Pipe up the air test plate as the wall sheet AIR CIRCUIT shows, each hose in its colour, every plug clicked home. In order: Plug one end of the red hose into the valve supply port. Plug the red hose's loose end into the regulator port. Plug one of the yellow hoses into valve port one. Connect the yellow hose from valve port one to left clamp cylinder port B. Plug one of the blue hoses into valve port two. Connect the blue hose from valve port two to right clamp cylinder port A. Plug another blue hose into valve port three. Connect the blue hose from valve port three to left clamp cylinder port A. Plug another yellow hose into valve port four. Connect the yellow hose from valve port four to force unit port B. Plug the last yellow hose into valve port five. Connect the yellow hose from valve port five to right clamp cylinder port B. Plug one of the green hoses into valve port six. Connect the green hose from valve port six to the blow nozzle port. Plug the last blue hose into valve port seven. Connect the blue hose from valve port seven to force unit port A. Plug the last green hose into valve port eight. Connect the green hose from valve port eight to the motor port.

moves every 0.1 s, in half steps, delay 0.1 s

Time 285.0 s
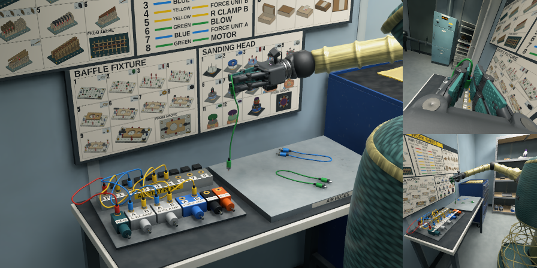C524 R522642658410510458458499591012e684610642

hold
hold
hold
hold
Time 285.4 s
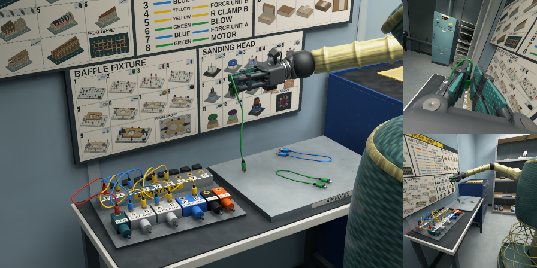C524 R522642658410510458458499591012e684610642

hold
hold
hold
hold
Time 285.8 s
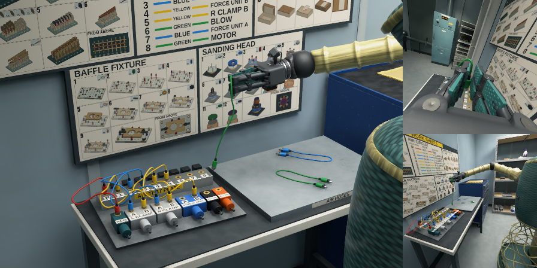C524 R522642658410510458458499591012e684610642

hold
hold
hold
hold
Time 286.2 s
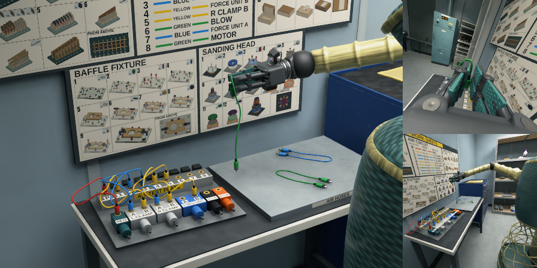C524 R522642658410510458458499591012e684610642

hold
hold
hold
hold
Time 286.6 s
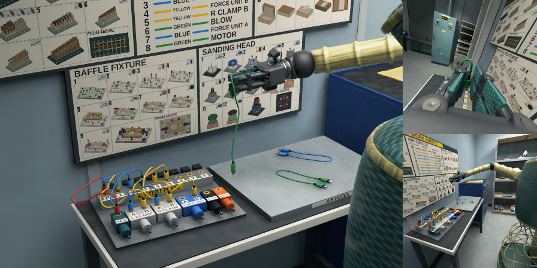C524 R522642658410510458458499591012e684610642

hold
hold
hold
hold
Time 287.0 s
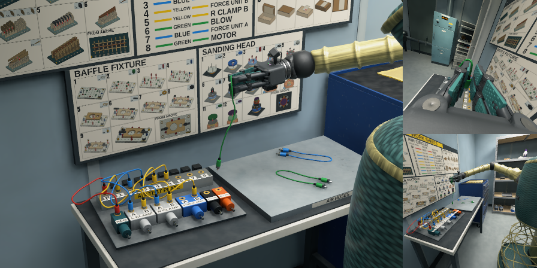C524 R522642658410510458458499591012e684610642

R497504503
R496510507
R491518508
R488526511
